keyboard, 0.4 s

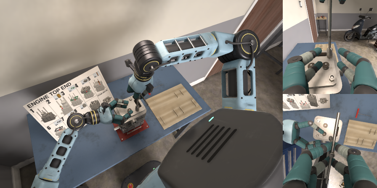R 16 507 324, -7 99 9, 78 0 63, 0, tips 19 1 126, 19 7 132, -19 -1 127, -19 1 129. L -32 622 308, 88 26 40, 41 0 -91, 35, tips 18 26 131, 19 -26 131, -19 -25 131, -19 26 131. Base. Camera 923, 5 84 54, 100 -6 0

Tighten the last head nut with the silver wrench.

R> f1 thumb 0 -4 4 index 0 2 8 middle 0 3 8 ring 0 -3 8 L> a1 r1 s1 z5
